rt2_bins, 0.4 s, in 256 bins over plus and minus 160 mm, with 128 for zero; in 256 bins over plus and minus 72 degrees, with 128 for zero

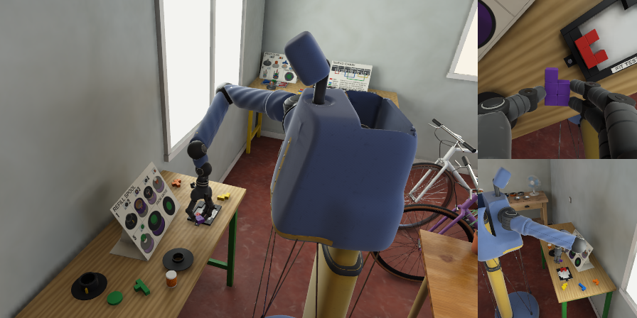R 500 -226 89, 7 11 -99, -75 -65 -13, 35, tips 0 -29 176, 15 28 178, -15 29 178. Base. Camera 271 1143 1230, 3 -86 -50, -100 -6 5

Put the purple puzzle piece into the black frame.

0 125 98 131 147 132 77 220 128 128 128 128 128 128 128 128 128 128 128 128
